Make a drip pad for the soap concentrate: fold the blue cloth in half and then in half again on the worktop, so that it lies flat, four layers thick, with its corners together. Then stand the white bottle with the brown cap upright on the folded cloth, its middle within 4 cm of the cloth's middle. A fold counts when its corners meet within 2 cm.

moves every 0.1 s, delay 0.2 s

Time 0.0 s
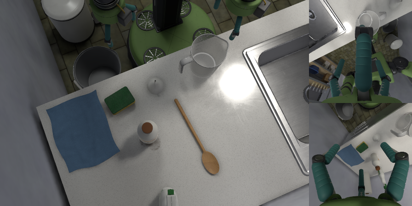C578 R470710351500600500592500539102e436688402 L552708356500600500408500462102e580686410

hold
R500498500 L500498500e500498500
R500492500e500492500 L500492500e500492500
R500482500e500483500 L500483500e499484500
R500473500e502475500 L500473500e496478499
R500467500e503470500 L500467500e490472502
R500467500e502470500 L500467500e491471502
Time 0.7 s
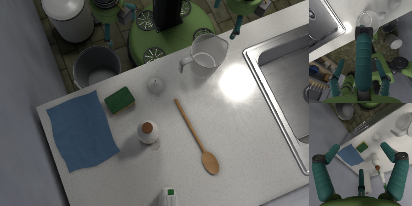C578 R470707351500600500592500538102e436684402 L552705355500600500408500461102e580682410

R500469500e501471500 L500469500e494470502
R500472500e500472500 L500471500e499471501
R500472500e500472500 L500472500e499471501
R500473500e499473500 L500473500e501472500
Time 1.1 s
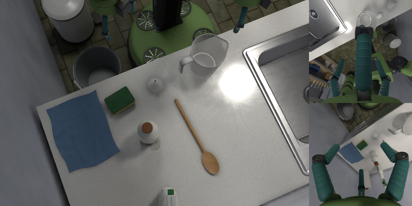C578 R470696351500600500592500539102e436674402 L552695356500600500408500461102e577673410

R500477500e497475500 L500477500e509473498
Re496482500 L500485500e512479498
R500494500
hold
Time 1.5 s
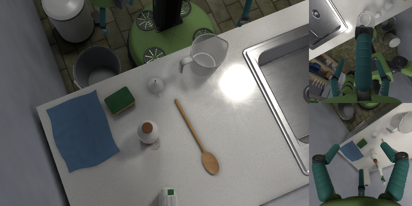C578 R470688352500600500592500539102e436666402 L552686356500600500408500462102e579664410

hold
hold
hold
hold
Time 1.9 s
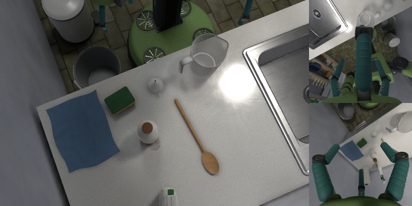C578 R470687351500600500592500538102e435665402 L552685355500600500408500461102e580663410

L500500500
R501500499500501499500
R501501497499503497500
R502502494498506493500
R503503492497510489500e492506504
R505504489497514485500e490508505
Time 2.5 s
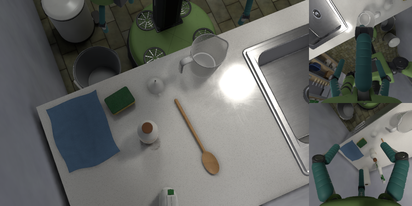C578 R470687351502600499593499537102e435665402 L553685355500600500408500461102e580663410

R506504486497517481500e488511506
R508503482497521477500e485514505
R509501478497524473500e482518505
R510498474498528468500e480521505
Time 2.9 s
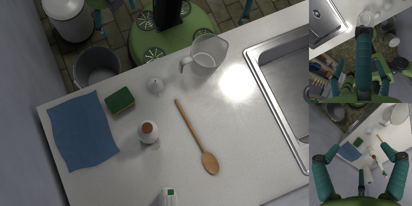C578 R472689348518598495596484523102e431668403 L552685356500600500408500461102e580663410

R510495470500530464500e479524505
R510490466503533460500e479527504
R508486462506535455500e479529503
R505481458510536451500e479533501
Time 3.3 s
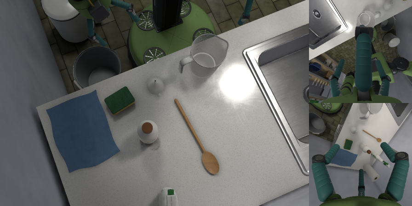C578 R475688338552584481584446490102e425675405 L552685356500600500408500461102e580663410

R500477454514536446500e479536499
R494473450519536442500
R487472447524535439500
R480473443528533435500
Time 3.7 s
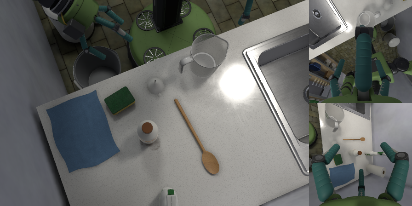C578 R476682326577554466540418459102e418686405 L553685356500600500408500461102e580663410

R473476439531530432500e488542487
R467482436534527430500e491543483
R463491433537523428500e495541478
R462502431539520426500e498539477
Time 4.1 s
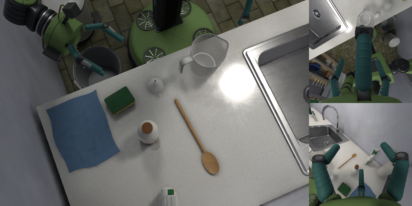C578 R470673307583508445463435434102e414699401 L552685356500600500408500461102e580663410

R463514429540517425500e502536474
R467526430541515425500e505532471
R473538432541513426500e508528469
R480548436541512427500
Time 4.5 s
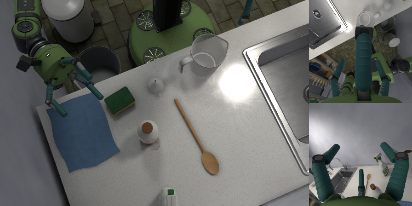C578 R458674285561476424426516435102e414711393 L552685356500600500408500461102e580663410

R489554441540511428500
R499556449538511429500e517515466 Le500500501
R508553458536510431500e519509467
R515546468533511433500e520501469 Le502498501
